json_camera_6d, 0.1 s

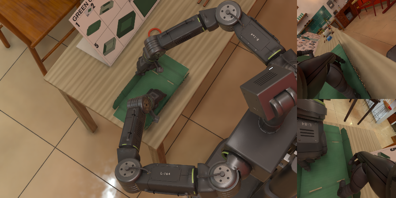R 11 -108 1801, 42 29 86, -90 24 36, 31, tips 13 9 91, 13 70 92, 5 37 62, -8 34 55, -18 33 50. L 42 20 1813, 8 35 93, -59 77 -24, 63, tips 12 13 102, 13 -89 104, 5 -37 63, -9 -34 56, -18 -33 50. Base. Camera 1709, -8 -35 -93
{"right": {"position": [0.011, -0.108, 1.801], "rotation": [0.101, 0.926, -0.363, -0.904, 0.238, 0.356], "gripper": 0.031, "thumb": [0.013, 0.009, 0.091], "index": [0.013, 0.070, 0.092], "middle": [0.005, 0.037, 0.062], "ring": [-0.008, 0.034, 0.055], "little": [-0.018, 0.033, 0.050]}, "left": {"position": [0.042, 0.020, 1.813], "rotation": [0.807, 0.529, -0.263, -0.586, 0.774, -0.241], "gripper": 0.063, "thumb": [0.012, 0.013, 0.102], "index": [0.013, -0.089, 0.104], "middle": [0.005, -0.037, 0.063], "ring": [-0.009, -0.034, 0.056], "little": [-0.018, -0.033, 0.050]}, "base": [0.000, 0.000, 0.000]}

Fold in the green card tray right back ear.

{"right": {"position": [0.020, -0.135, 1.806], "rotation": [0.032, 0.932, -0.360, -0.908, 0.178, 0.380], "gripper": 0.045, "thumb": [0.013, -0.001, 0.103], "index": [0.012, 0.082, 0.106], "middle": [0.005, 0.037, 0.062], "ring": [-0.008, 0.034, 0.056], "little": [-0.018, 0.033, 0.051]}, "left": {"position": [0.042, 0.026, 1.823], "rotation": [0.806, 0.527, -0.268, -0.586, 0.773, -0.242], "gripper": 0.049, "thumb": [0.013, 0.006, 0.104], "index": [0.014, -0.076, 0.108], "middle": [0.006, -0.036, 0.063], "ring": [-0.009, -0.034, 0.056], "little": [-0.018, -0.033, 0.050]}, "base": [0.000, 0.000, 0.000]}
